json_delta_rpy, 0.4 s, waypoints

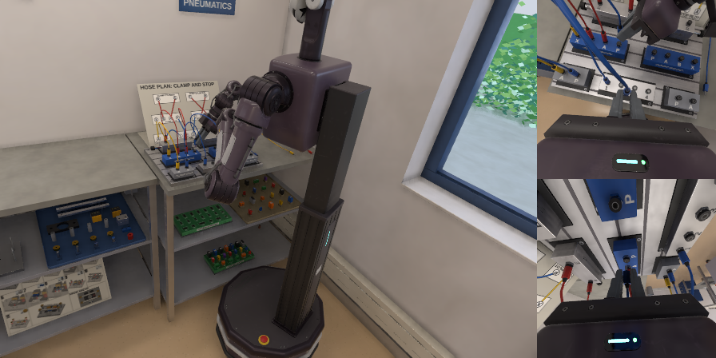R 517 15 944, 22 53 -82, -92 39 0, 13. L 359 31 976, 56 -11 -82, -20 -98 0, 11. Base. Camera -458 1032 1612, 43 -75 -51, -82 -56 14

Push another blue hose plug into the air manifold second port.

{"right": {"position": {"x": 0.2, "y": 3.7, "z": -9.1}, "grip": 0.00}, "left": {"grip": 0.00}}
